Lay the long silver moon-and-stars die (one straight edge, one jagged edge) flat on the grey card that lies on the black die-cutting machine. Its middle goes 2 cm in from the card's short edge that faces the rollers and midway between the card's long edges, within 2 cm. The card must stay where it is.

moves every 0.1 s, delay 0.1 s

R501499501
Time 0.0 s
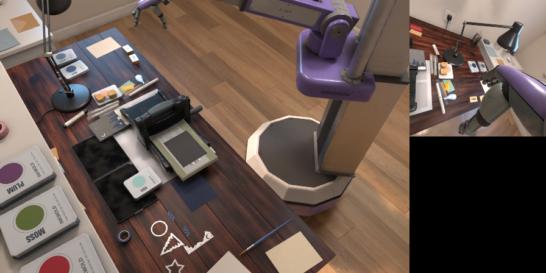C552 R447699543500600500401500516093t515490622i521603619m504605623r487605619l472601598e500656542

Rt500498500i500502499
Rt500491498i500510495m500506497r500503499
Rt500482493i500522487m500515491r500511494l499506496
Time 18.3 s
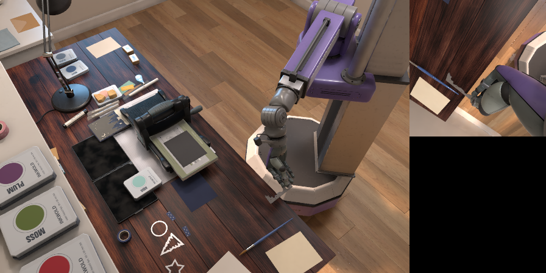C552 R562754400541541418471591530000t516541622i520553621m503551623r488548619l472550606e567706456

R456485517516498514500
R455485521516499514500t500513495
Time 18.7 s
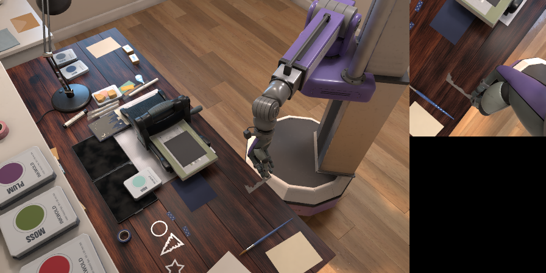C552 R544749408532564430453575547000t515541622i520553620m503550623r488548619l472550606e559696453

R451489529516498515500
R452491531516498514500
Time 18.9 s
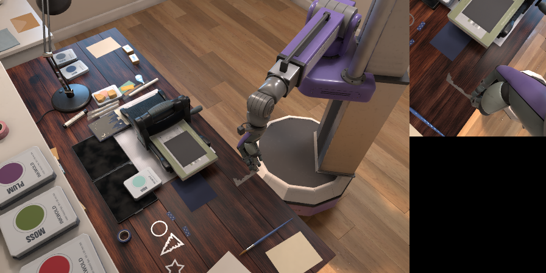C552 R535748414527574438446565554000t515541622i520553620m503550623r488548619l472550606e555693453

R452493533515498514500
R453495535514498513500
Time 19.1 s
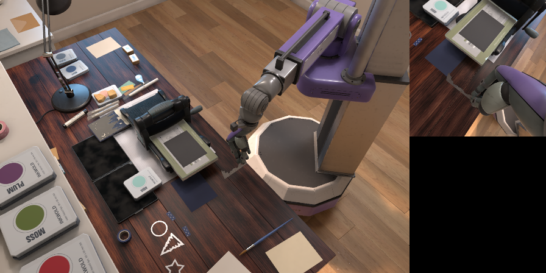C552 R525746421520582446440554559000t515541622i520553620m503550623r488548619l472550606e551691453

R452497536513498513500
R452498536512499512500
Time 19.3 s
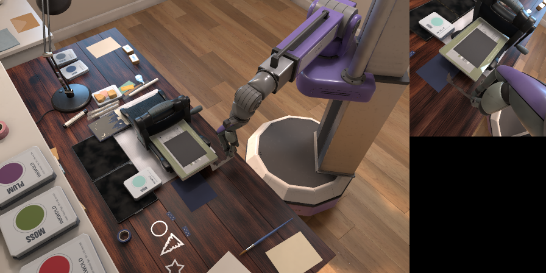C552 R516745428514588454435543562000t515541622i520553620m503550623r488548619l472550606e546690455

R452500538512499511500
R452502538511499509500
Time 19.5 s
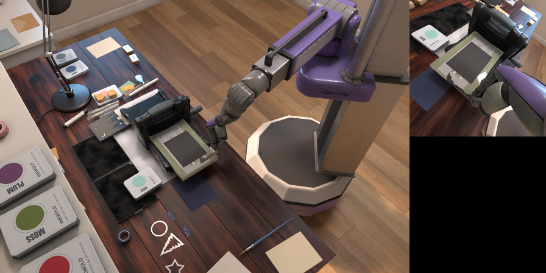C552 R506745435508592461432533565000t515541622i520553620m503550623r488548619l472550606e542691457

R451505538508499507500
R453508536506499505500
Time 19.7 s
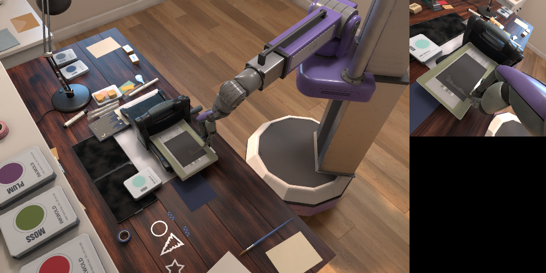C552 R497746442503594466430526566000t515541622i520553620m503550623r488548619l472550606e536692461

R458511532
R466512525
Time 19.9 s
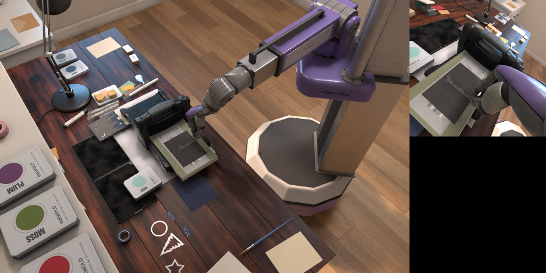C552 R488748449502595469429523566000t515541622i520553620m503550623r488548619l472550606e529694465

R474511518500500501500
R483508513
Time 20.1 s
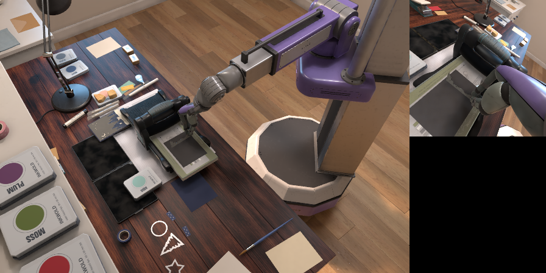C552 R482750452502595469429523566000t515541622i520553620m503550623r488548619l472550606e524696467

R492503507
hold
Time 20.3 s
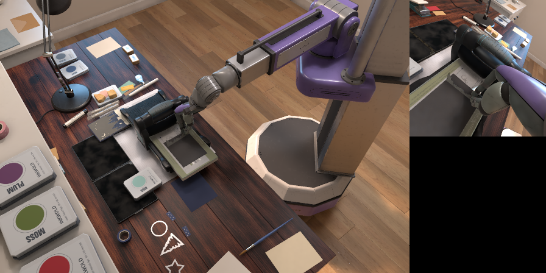C552 R480751454501595469429523566000t515541622i520553620m503550623r488548619l472550606e522697469

hold
Rt499513495i500494498
hold
